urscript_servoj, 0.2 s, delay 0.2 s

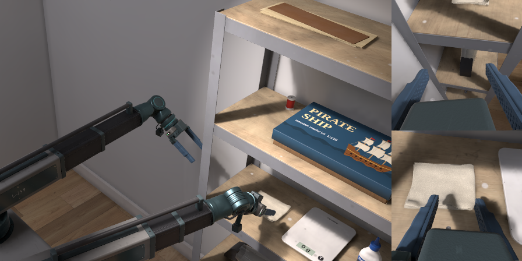R joints 16 73 75 18 -42 -24, 762 -322 861, 77 -1 -63, 0 -100 0, 50. L joints 3 150 158 52 -81 -83, 808 28 868, 21 -77 -60, -97 -26 0, 80. Torso joints 523. Camera -324 -895 1993, 63 52 -57, 67 -74 7
servoj([0.2787, 0.073, 0.075, 0.3181, -0.7276, -0.4214]) # right
rq_move(95) # right
servoj([0.0588, 0.150, 0.158, 0.9140, -1.4061, -1.4461]) # left
rq_move(0) # left
set_torso([0.523])

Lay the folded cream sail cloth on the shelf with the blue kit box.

servoj([0.2742, 0.090, 0.093, 0.2965, -0.7623, -0.4038]) # right
servoj([0.0580, 0.151, 0.158, 0.9123, -1.4072, -1.4455]) # left
